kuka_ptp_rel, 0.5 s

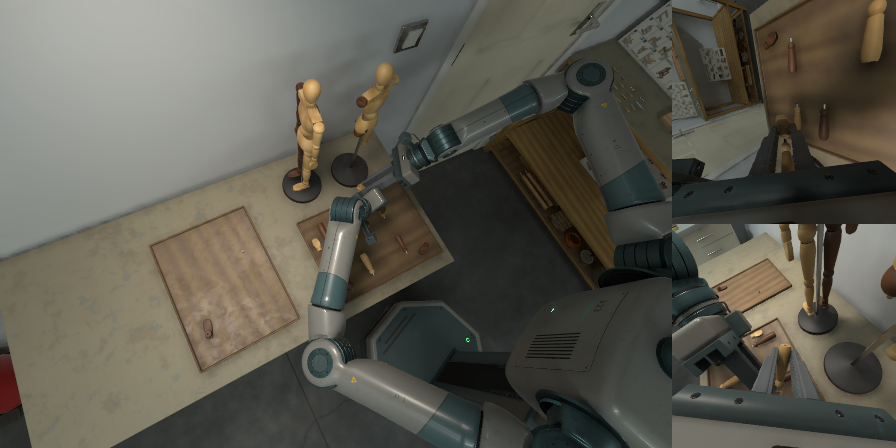R joints 100 38 -119 106 -97 24 39, 672 -69 150, 33 58 -74, 59 -74 -32, 22. L joints 61 20 -65 88 -90 69 -139, 610 -85 103, -12 -67 -74, 21 71 -68, 21. Torso joints 740. Base. Camera 530 405 1028, 14 -35 -93, -73 -66 14

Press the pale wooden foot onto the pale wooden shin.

R: GRIP(0.0)
L: PTP_REL {A1 0.73, A2 0.05, A3 0.38, A4 -0.92, A5 0.89, A6 0.72, A7 -0.69}
L: GRIP(0.0)
